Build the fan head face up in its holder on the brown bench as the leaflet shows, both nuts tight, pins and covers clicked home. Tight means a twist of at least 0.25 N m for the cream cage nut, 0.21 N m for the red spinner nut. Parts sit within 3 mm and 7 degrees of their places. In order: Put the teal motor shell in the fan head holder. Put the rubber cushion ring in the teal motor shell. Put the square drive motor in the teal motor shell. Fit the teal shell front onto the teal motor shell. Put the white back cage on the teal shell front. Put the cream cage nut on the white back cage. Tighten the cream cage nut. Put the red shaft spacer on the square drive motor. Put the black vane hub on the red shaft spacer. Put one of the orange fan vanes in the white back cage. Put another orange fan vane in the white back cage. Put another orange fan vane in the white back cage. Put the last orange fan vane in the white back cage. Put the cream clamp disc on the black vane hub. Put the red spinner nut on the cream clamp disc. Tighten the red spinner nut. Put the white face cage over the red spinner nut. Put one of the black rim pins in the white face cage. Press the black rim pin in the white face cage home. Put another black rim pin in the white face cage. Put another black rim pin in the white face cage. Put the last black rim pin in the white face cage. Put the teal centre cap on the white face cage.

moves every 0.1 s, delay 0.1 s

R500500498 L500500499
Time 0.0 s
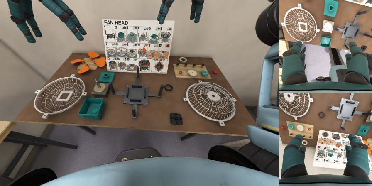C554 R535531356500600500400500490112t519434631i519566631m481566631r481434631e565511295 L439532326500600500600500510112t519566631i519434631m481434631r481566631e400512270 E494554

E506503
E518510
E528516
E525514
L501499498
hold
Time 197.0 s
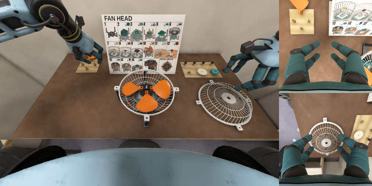C557 R586564305500600500502500600065t518459631i519541631m481541631r481458631e624544248 L447571342500592539600500499030t518523631i519477631m481477631r481523631e386528275 E500557

L491501510
L482503523i500501500m500502500r500499500
L472507538501500500500i500501500m500501500
L467509547m500501500
L463511551
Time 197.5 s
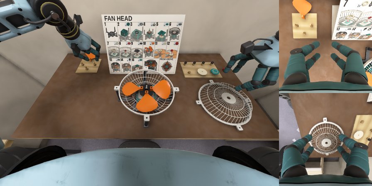C557 R586564305500600500502500600065t518459631i519541631m481541631r481458631e624544248 L441572351500592539600500498029t518523631i519478631m481478631r481523631e386529276 E500557

L463512552502500500500
L463514551
L463516551503500500500i500501500m500501500r500499500e514507520
L463519550t500499500i500500501e516509521
L464522550i500499500e520511524
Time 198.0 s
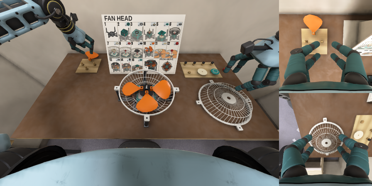C557 R586564305500600500502500600065t518459631i519541631m481541631r481458631e624544248 L426578373501592540600499498028t518523631i519478631m481478631r481522631e390533282 E500557

L466528546i500499500e522516525
L470534541503499501500e522519524
L478537529m500499500
L487534517
L494523507502500500500
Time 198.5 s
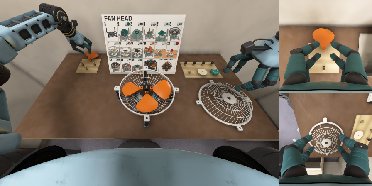C557 R586564304500600500502500600065t518459631i519541631m481541631r481458631e624544247 L413591391501591541600500499028t518522631i519477631m481478631r481522631e399539292 E500557

hold
hold
hold
hold
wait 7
L501507499
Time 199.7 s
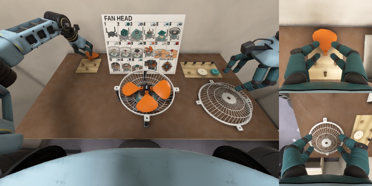C557 R586564305500600500502500600065t518459631i519541631m481541631r481458631e624544248 L413596392501591542600500499028t518522631i519477631m481478631r481522631e399542293 E500557

L501514499500500501500
L501520499
L500519499t500495500i500506500m500506500r500495500
L500513499t500489500i500512500m500512500r500489500
L500507499t500493500i500507500m500507500r500494500
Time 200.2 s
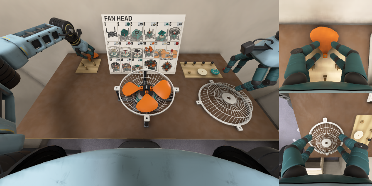C557 R586564305500600500502500600065t518459631i519541631m481541631r481458631e624544248 L413602392500591542600501499024t518519631i519480631m481480631r481520631e400544294 E500557

L500503498t500492497i500514495m500514495r500486495
Lt500496500i500505500m500504500r500496500
Lt500491497i500514494m500515494r500486494
Lt500484492i500524486m500528484r500473485
L500498499t500478485i500533475m500539472r500463473
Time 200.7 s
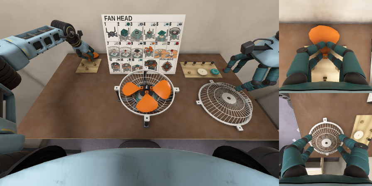C557 R586564304500600500502500600065t518459631i519541631m481541631r481458631e624544248 L413603392500591542600501499000t518507629i519494628m481487631r481512630e400545294 E500557

L500496499t500476483i500534470m500543465r500459466
L500491499i500534470m500543464r500459465
L500485498r500459465
L500479498
L500476499
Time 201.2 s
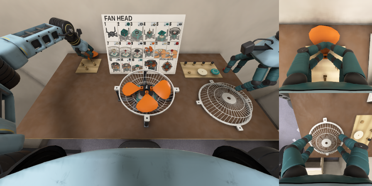C557 R586564304500600500502500600065t518459631i519541631m481541631r481458631e624544248 L413600392500591542600501499000t518505627i519496627m481489630r481511630e400544293 E500557

L500481499
hold
L500496499
hold
hold
hold
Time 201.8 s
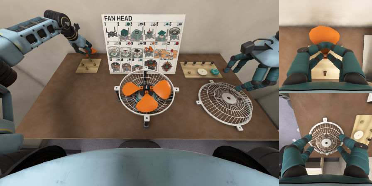C557 R586564305500600500502500600065t518459631i519541631m481541631r481458631e624544248 L413595392500591542600501499000t518505627i519496627m481489630r481511630e400542293 E500557

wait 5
L501498497
L504492486
L508485473
L516478459
L523474451
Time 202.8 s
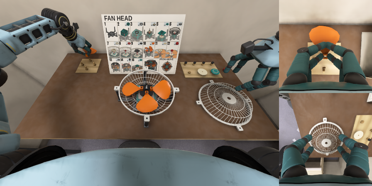C557 R586564304500600500502500600065t518459631i519541631m481541631r481458631e624544247 L415592387500591542600501499000t518505627i519496627m481489630r481511630e396540290 E500557

L531473448e477485471
L536474449500501499500e483486476
L540476450
L542478451
L545479452
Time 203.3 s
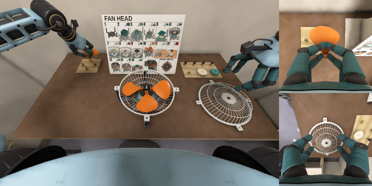C557 R586565305500600500502500600065t518459631i519541631m481541631r481458631e624544248 L428581366500590544600500498000t518505627i519496627m481489630r481511630e386535279 E500557

L546480454
L548481455
L549482456e509483503
L550483456e513480506
L551483457e517479509
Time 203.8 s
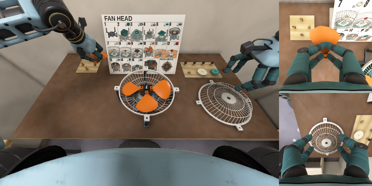C557 R586565305500600500502500600065t518459631i519541631m481541631r481458631e624544248 L446574349501590544600500498000t518505627i519496627m481489630r481511630e386530277 E500557

L552485458e521478511
L553486459500501500500
L554488460
L556489461
L557492463
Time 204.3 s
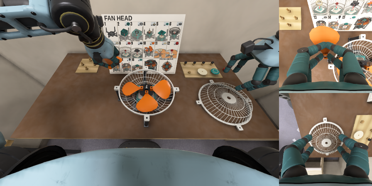C557 R586564305500600500502500600065t518459631i519541631m481541631r481458631e624544248 L470566330500590544600501498000t518505627i519496627m481489630r481511630e396520281 E500557

L558494465e547476517
L560499469e552478516
L560505475e556482516
L557517487e555492517
L550527499
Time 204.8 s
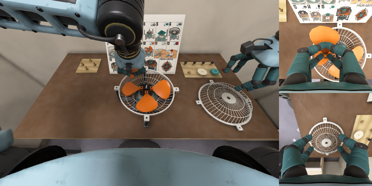C557 R586564305500600500502500600065t518459631i519541631m481541631r481458631e624544248 L494566317500590544600501498000t518505627i519496627m481489630r481511630e416510288 E500557

L535533507
L521532510
L509522507501501498500
hold
hold
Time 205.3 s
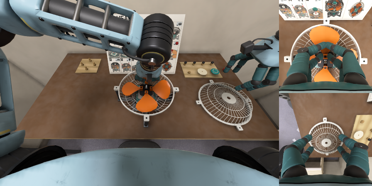C557 R586564305500600500502500600065t518459631i519541631m481541631r481458631e624544248 L506577319500590543600501498000t518505627i519496627m481489630r481511630e431512294 E500557

hold
hold
hold
L499500499
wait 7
L498499499
hold
hold
